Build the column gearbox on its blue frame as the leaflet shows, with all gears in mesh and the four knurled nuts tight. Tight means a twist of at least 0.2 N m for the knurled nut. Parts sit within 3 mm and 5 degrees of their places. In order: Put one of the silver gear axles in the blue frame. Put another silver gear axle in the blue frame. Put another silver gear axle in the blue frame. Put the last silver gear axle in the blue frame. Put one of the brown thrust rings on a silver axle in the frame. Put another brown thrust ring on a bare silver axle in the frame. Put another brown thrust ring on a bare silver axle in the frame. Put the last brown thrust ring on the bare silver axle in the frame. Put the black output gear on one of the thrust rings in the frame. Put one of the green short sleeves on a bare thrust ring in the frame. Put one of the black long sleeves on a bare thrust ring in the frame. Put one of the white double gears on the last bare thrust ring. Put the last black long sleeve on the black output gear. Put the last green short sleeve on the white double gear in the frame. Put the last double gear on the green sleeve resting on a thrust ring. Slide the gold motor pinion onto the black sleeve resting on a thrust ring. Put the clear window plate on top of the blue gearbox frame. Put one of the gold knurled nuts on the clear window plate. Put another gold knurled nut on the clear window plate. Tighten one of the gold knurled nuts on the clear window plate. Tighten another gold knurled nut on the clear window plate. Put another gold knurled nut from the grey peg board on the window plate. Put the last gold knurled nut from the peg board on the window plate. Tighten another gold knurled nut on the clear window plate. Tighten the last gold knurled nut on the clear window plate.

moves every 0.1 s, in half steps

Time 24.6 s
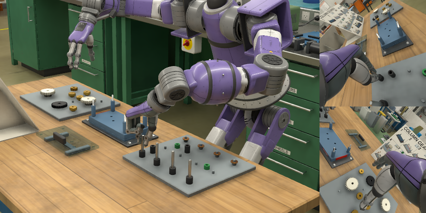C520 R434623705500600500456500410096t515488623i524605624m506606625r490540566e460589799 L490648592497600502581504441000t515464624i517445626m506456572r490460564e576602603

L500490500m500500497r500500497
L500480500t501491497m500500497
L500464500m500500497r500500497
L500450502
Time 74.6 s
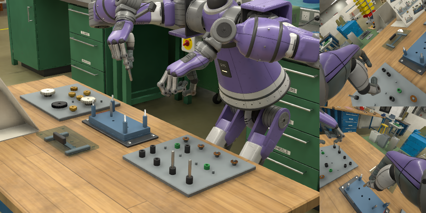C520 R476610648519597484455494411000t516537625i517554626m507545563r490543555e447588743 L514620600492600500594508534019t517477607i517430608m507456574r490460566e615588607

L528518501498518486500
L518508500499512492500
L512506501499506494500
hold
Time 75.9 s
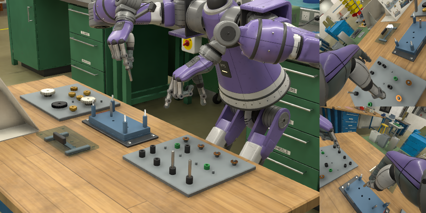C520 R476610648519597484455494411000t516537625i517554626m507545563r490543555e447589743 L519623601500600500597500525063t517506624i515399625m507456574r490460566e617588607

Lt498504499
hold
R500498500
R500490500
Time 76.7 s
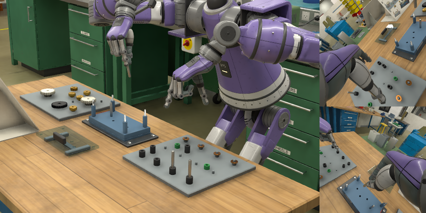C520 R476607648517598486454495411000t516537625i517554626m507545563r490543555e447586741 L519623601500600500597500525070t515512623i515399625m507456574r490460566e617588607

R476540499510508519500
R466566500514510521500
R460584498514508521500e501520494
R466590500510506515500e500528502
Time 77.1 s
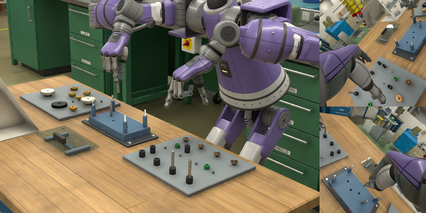C520 R467622648501600495450496414000t516537625i517554626m507545563r490543555e448589740 L519623601500600500597500525070t515512623i515399625m507456574r490460566e617588607

R474586501505504510500e501536506
R486582502e501540508 L500500500
R496572500
R500556500
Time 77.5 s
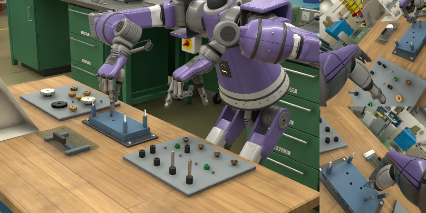C520 R465639649498600497449497414000t516537625i517554626m507545563r490543555e448597741 L519623601500600500597500525070t515512623i515399625m507456574r490460566e616588607

R500534500
R500514500
R500504500
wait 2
R500502500
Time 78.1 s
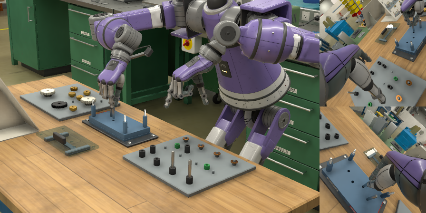C520 R464642649498600497449496414000t516537625i517554626m507545563r490543555e448599741 L519623601500600500597500525070t515512623i515399625m507456574r490460566e616588607

R500504500498500502500
R500506500
R500506500498500502500
R500506500
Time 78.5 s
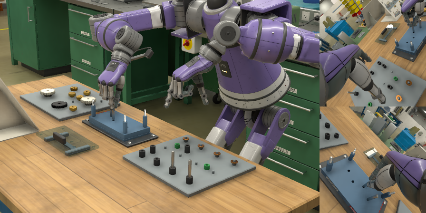C520 R464643648497600496449495414000t516537625i517554626m507545563r490543555e448600741 L519623601500600500597500525070t515512623i515399625m507456574r490460566e616588607

R500508500
R500510500
R500510500
R500510500
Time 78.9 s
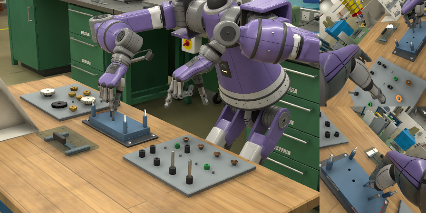C520 R464645648497600496449494414000t516537625i517554626m507545563r490543555e449601742 L519623601500600500597500525070t515512623i515399625m507456574r490460566e616588607

R502510500
R502510500
R500510500
R500508500
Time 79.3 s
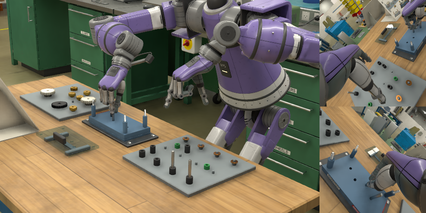C520 R465647648497600496449494414000t516537625i517554626m507545563r490543555e449603742 L519623601500600500597500525070t515512623i515399625m507456574r490460566e616588607

hold
hold
R500500500
hold
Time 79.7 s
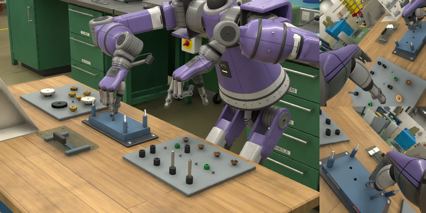C520 R465647648497600496449494414000t516537625i517554626m507545563r490543555e449603742 L519623601500600500597500525070t515512623i515399625m507456574r490460566e616588607

Rt500505498i500495498
R500498500t501500500i500500501
Rt500499500i500501500
R500496500t500498500i500502500
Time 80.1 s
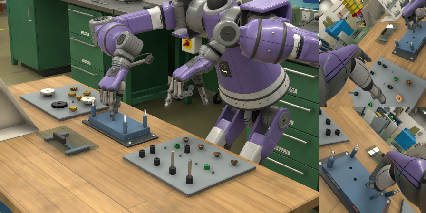C520 R465647648497600496449494414000t516535625i517556626m507545563r490543555e449603742 L519623601500600500597500525070t515512623i515399625m507456574r490460566e616588607

R500492500t500498500i500502500
R500484500t500497500i500503500
R500470500t500493500i499509500m500498503r500498504
R500454500t500493499i499509499m500499503r500497506e496470498
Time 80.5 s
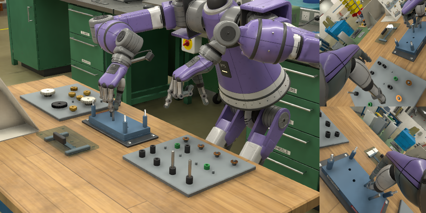C520 R464644648497600495449494414005t516532625i517559626m507545564r490543556e448601742 L519623601500600500597500525070t515512623i515399625m507456574r490460566e616588607

R500452500t500496499m500499507r500498508e496470498
R500462500m500500506e498476496
R500480500i499501500m500500504r500500504
R500490500m500500502r500500503
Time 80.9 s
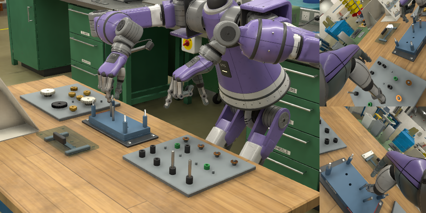C520 R464636648497600495449494414012t516528624i516566625m507543571r490541564e448596741 L519623601500600500597500525070t515512623i515399625m507456574r490460566e616588607

Rm499500502
hold
Rm500500502
Rt499499501i500501500m500500502
Rt499491502i500511502m500500511
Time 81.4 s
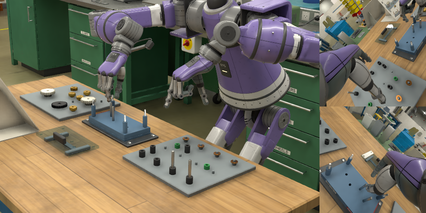C520 R464635649497600495449494414013t515527624i515567626m506543573r490541566e448596741 L519623601500600500597500525070t515512623i515399625m507456574r490460566e616588607

Rt499477502i502524502m498514535
Rt500466500i506533500m499543549
Rt501469497i506526497m499554541
Rt501480496i507517496m502544519
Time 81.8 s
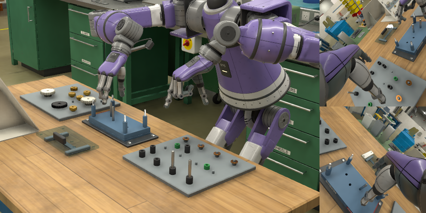C520 R464635649497600496449494414086t515493624i521601625m505587625r490541566e448596741 L519623601500600500597500525070t515512623i515399625m507456574r490460566e616588607

Ri504508498m502527502
Rm501514499
hold
hold
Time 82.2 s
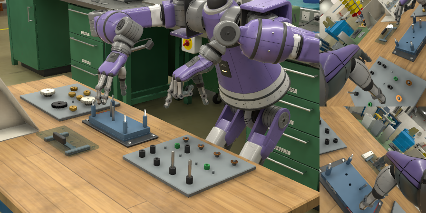C520 R464635649497600495449494414096t515488623i524606624m506606625r490541566e448596741 L519623601500600500597500525070t515512623i515399625m507456574r490460566e616588607

hold
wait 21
R500486500 L497502490t501498500i500501500
R498470502 L496506478t500493501i499506500
R493448511 L490512461500500502500t500488501i500510500
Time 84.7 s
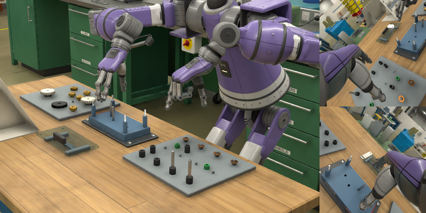C520 R464632649497600496449494414096t515488623i524606624m506606625r490541566e448594741 L519624598500600500597500525065t515510623i515403626m507456574r490460566e616588607

R485434528500498500500 L486516443t500485501
R470440556 L480520426498500502500t500486500
R456454579502498498500e493474587 L479524418t500487500i500505499
R448470594504496498500e499482605 L476528414498500502500t500487500i500511500
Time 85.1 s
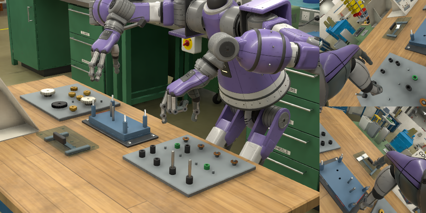C520 R458620660497600496450495414096t515488623i524606624m506606625r490541566e446589753 L515628584499600500597501524044t515493624i515411626m507456574r490460566e611590605

R446484598504494498500e508492612 L476532414498500504500t500488500i500512500
R446494598504494498500e516498613 L482536428t500490500i500511500
R445500601504496498500 L488542445t500491500i500512500
R445502601504496498500 L492534467498498502500t500492500i500512500
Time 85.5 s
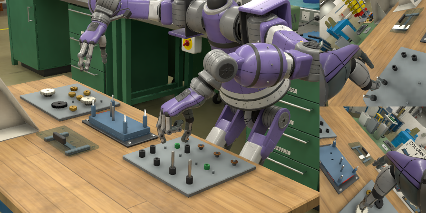C520 R445618684498600498454497411096t515488623i524606624m506606625r490541566e450588777 L511637567497600500597503524022t515479624i515428626m507456574r490460566e603593603

R446504598504494498500 L496522486t500492500i500506500
R450510592 L500514496t500498500i500505500
R456518579502498498500 Lt500497500
R468520556502498500500 Lt500498499i500506499
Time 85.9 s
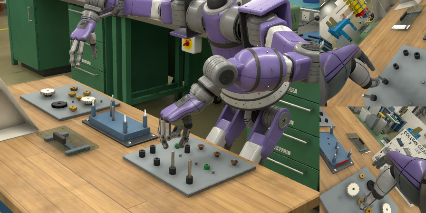C520 R435621703500600499456499410096t515488623i524606624m506606625r490541566e458588795 L511639566496600499597504525014t515474624i515434626m507456574r490460566e602594603

R481522532 Lt500499500i500501500
R495514511 Lt500499500
R498504502
R500500500
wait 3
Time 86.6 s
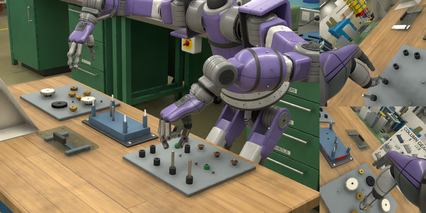C520 R434623705499600500456500410096t515488623i524606624m506606625r490541566e461588799 L511639566496600499597504525012t515472624i515435626m507456574r490460566e602594603

L500504500
L498510500498502500500
L498520500
L500528502
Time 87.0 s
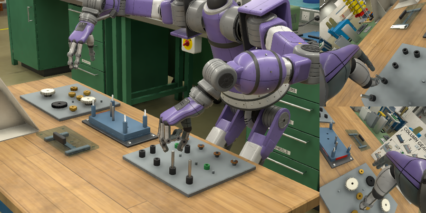C520 R434623705499600500456500410096t515488623i524606624m506606625r490541566e460588799 L510642566496600499597504524012t515472624i515435626m507456574r490460566e602595603

L500532500
L500530500
L500522500
L500514500t500498500i500504500
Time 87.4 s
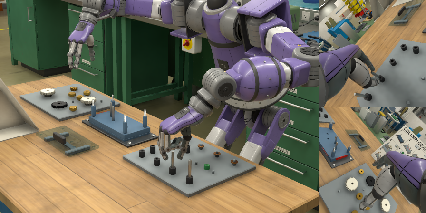C520 R434623705499600500456500410096t515488623i524606624m506606625r490541566e460588799 L510647566496600498597504524012t515472624i515435626m507456574r490460566e602597603

L500508500t500496500i500506500
Lt500496500i500507500
Lt500496500i501507500
L500500500t500496500i501507500
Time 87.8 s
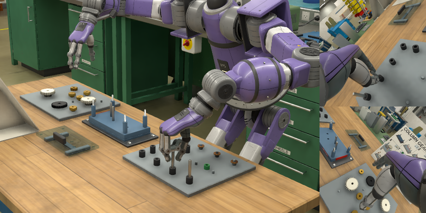C520 R434623705499600500456500410096t515488623i524606624m506606625r490541566e460588799 L510648566496600498597504524003t515468624i516443626m507456574r490460566e602597603

Lt500496500i501507499
Lt500496500i501506499
Lt500499500i501503499
Lt500495498i501507498m500500499r500500499
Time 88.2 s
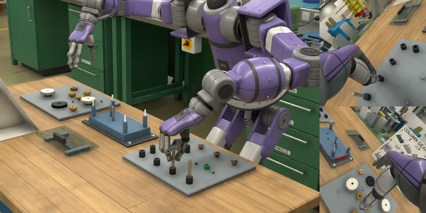C520 R434623705499600500456500410096t515488623i524606624m506606625r490541566e460588799 L510648566496600498597504524000t515466625i517446626m507456574r490460566e602597603

Lt500491497i501510496m500500497r500500497
Lt501491497i501509497
Li502510497m500500497r500500497
L500492500t501491497m500500497r500500497
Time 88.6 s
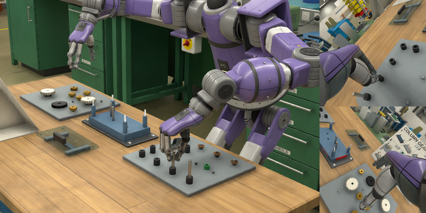C520 R434623705499600500456500410096t515488623i524606624m506606625r490541566e460588799 L510648566496600498597504524000t515465624i517447626m507456571r490460563e602597603

L500480500m500500497
L500462500m500500497r500500497
L500446504
L494432517m500500497r500499497
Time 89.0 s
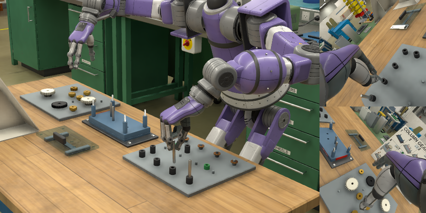C520 R434623705499600500456500410096t515488623i524606624m506606625r490541566e460588799 L510639567496600498597504524000t515465624i517447626m507456568r490460559e603595603

L483426532502498500500
L472432555
L462448577m500500497r500499498
L456466593500498500500
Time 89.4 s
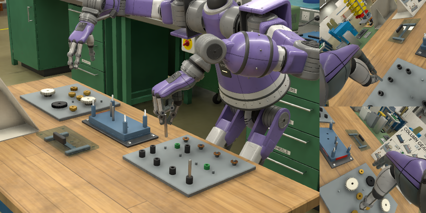C520 R434623705499600500456500410096t515488623i524606624m506606625r490541566e460588799 L504626580496600499597504525000t515465624i517447626m507456564r490458557e601592602

L453480600500496500500e473492495
L451492604500496500500t502492498m500499499r500499499e463494494
L453498602502496500500e457498495
L453502602502496500500e447500494
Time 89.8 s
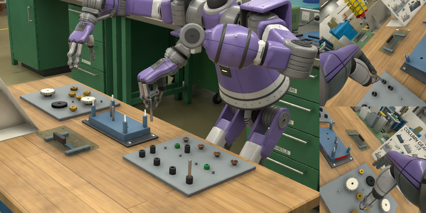C520 R434623705499600500456500410096t515488623i524606624m506606625r490541566e461588799 L495625599496600499596504528000t516466624i517447626m507456563r490457556e594591601

L451500602502496500500e433502497
L451500604e424504500
L451498604500496500500e420500503
L453508602
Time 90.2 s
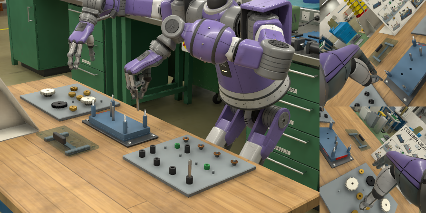C520 R434623705499600500456500410096t515488623i524606624m506606625r490541566e460588799 L483625624496600499595504531000t516466624i517448626m507455563r490457555e578592601

L453504600500498500500
L458512591502498500500
L462520577
L474530553
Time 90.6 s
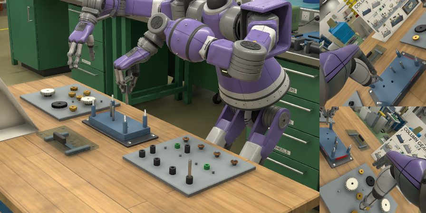C520 R434623705499600500456500410096t515488623i524606624m506606625r490541566e460589799 L475627640497600499595503532000t516466624i517448626m507455563r490457555e561594605

L487538528e477514511
L497548508e498520504
L500558502500500502500e504530504
L500554500e506528501
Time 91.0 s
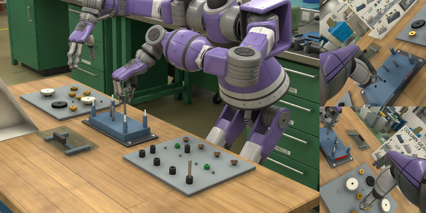C520 R434623705499600500456500410096t515488623i524606624m506606625r490541566e461588799 L473637644496600499594504533000t516466624i517448626m507455563r490457555e558598606

L500536500
L500518500
hold
hold
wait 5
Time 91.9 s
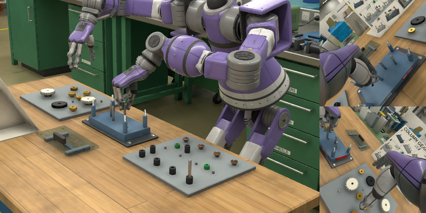C520 R434623705499600500456500410096t515488623i524606624m506606625r490541566e460588799 L473642644496600499594504533000t516466624i517448626m507455563r490457555e559601606

Lt502490498i501508497
L498502498
L498504498500500502500
L498506498502500502500
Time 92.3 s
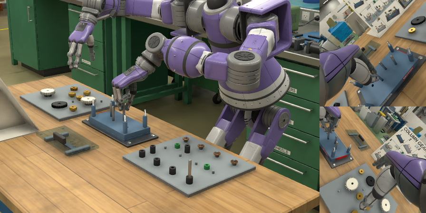C520 R434623705499600500456500410096t515488623i524606624m506606625r490541566e460588799 L473643644495600500594505533000t517465625i517446626m507455563r490457555e559601606

L500506498
L500508498
L500510500
L500510500
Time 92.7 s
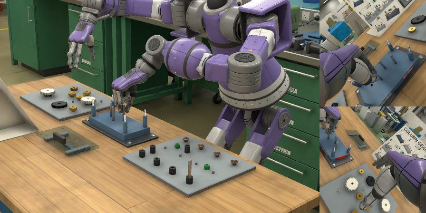C520 R434623705499600500456500410096t515488623i524606624m506606625r490541566e460588799 L473645644495600500594505533000t517465625i517446626m507455563r490457555e560602606

L500510500
L500510500
L500510500
L500510500
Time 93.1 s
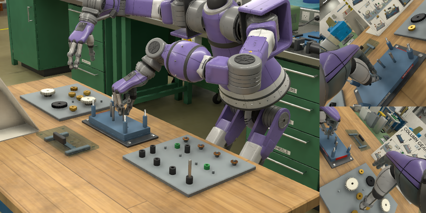C520 R434623705499600500456500410096t515488623i524606624m506606625r490541566e460588799 L473647644495600500594504533000t517465625i517446626m507455563r490457555e560604607

L500508500
hold
hold
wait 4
Lt500496499i500505499
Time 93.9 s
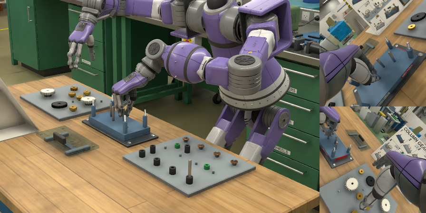C520 R434623705499600500456500410096t515488623i524606624m506606625r490541566e460588799 L473648644495600500594505533000t517465625i517446626m507455563r490457555e560604607

Lt500499500i500501500
L500498500t500501500i500499500
Lt500502500i500499500
L500498500t500502500i500498500
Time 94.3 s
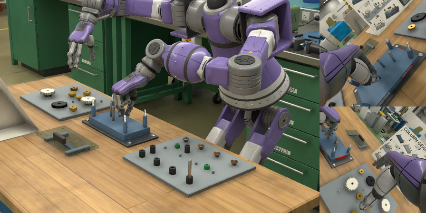C520 R434623705499600500456500410096t515488623i524606624m506606625r490541566e460588799 L473647644495600500594505533001t516467625i517447626m507455563r490457555e560604607

Lt501502500i500495500
Lt500507499i498483499m500501504r500501504
Lt499509499i497478498m500502507r500501505
Lt499505500i498487498m500502508r500501506
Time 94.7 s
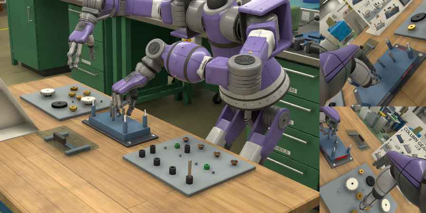C520 R434623705499600500456500410096t515488623i524606624m506606625r490541566e460588799 L473647644495600500594505533012t516473624i516435626m507457566r490458559e560604607

Lt499500500i499498499m500500503r500501506
Lt499497500i500505500m500499505r500501505
L500498500r500501504
L500488500
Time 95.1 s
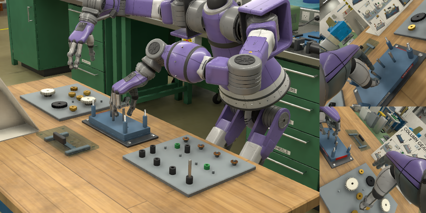C520 R434623705499600500456500410096t515488623i524606624m506606625r490541566e460588799 L473647644495600500594505533013t515473624i515433625m507457573r490459565e560604607

L500472500i500501500
L500456498
L503446494
L515448472e525468487
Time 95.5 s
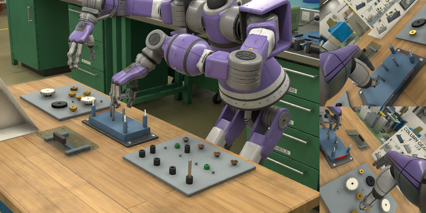C520 R434623705499600500456500410096t515488623i524606624m506606625r490541566e460588799 L473638643495600500594505533013t515472624i515434625m507456574r490459566e560600606

L528460447e552470480
L542472423e576478478
L548484410500502500500e588488480
L552492402e595488486
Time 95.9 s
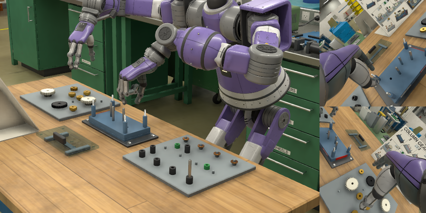C520 R434623705499600500456500410096t515488623i524606624m506606625r490541566e461588799 L481632628495600500595505532013t515472624i515434625m507456574r490459566e574595602

L552496402500502500500
L552498402500502500500
L552502402500502498500
L552502402500504498500
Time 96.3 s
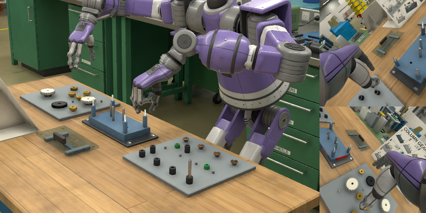C520 R434623705499600500456500410096t515488623i524606624m506606625r490541566e461588799 L491631610495600500595505531013t515472624i515434625m507456574r490459566e592594601

L552500402498504500500
L552500402498504500500
L552500402
L551500400500502500500
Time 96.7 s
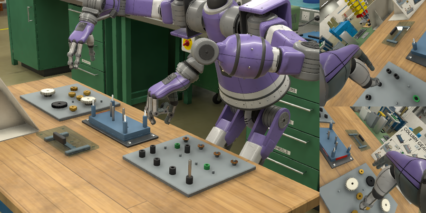C520 R434623705499600500456500410096t515488623i524606624m506606625r490541566e461588799 L502631589495600500596505528013t515472624i515434625m507456574r490459566e602593603

L552502402498502500500e525490505
L552504402498504498500
L552508402
L547520412
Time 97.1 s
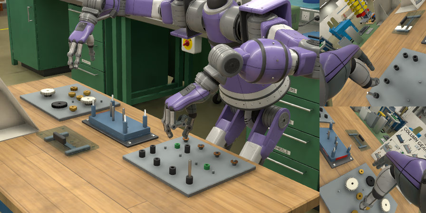C520 R434623705499600500456500410096t515488623i524606624m506606625r490541566e461588799 L515632565496600500597504526013t515472624i515434625m507456574r490459566e605592603

L540528427
L525528453
L512526477498502500500
L503516494
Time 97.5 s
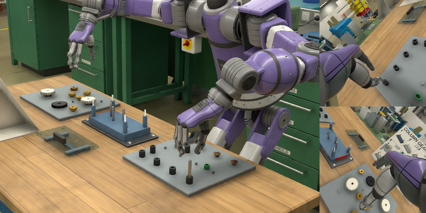C520 R434623705499600500456500410096t515488623i524606624m506606625r490541566e461588799 L521638554496600500597504525013t515472624i515434625m507456574r490459566e604594603

hold
hold
hold
hold
L500504500
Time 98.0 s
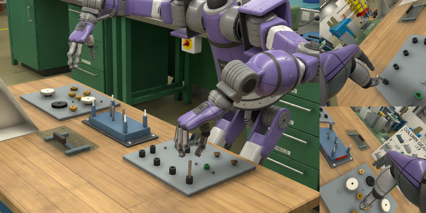C520 R434623705499600500456500410096t515488623i524606624m506606625r490541566e461588799 L521639553496600499597505525013t515472624i515434625m507456574r490459566e604594603

L500512500500498498500
L500522500
L500528500
L500532500
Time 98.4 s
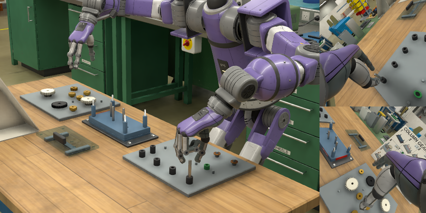C520 R434623705499600500456500410096t515488623i524606624m506606625r490541566e461588799 L521644553497600499597504525013t515472624i515434625m507456574r490459566e604595603

L500530500
L500524500
L500514500t500498500i500501500
L500508500t500495500i500504500
